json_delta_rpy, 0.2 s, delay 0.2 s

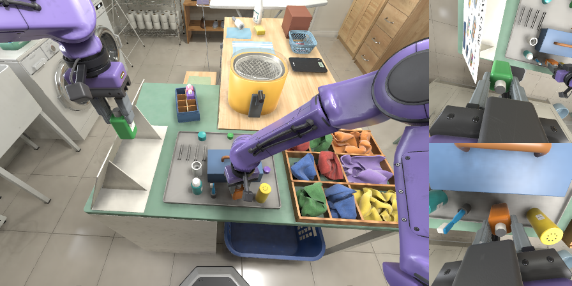R 414 -81 82, 0 0 -100, 25 -97 0, 38. L 453 223 381, 0 0 -100, 0 -100 0, 38. Base. Head 0 52. Camera 126 0 698, 62 0 -79, 0 -100 0

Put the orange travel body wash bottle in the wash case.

{"right": {"position": {"x": 1.1, "y": -0.8, "z": 37.9}, "grip": 0.30}, "left": {"grip": 0.30}}
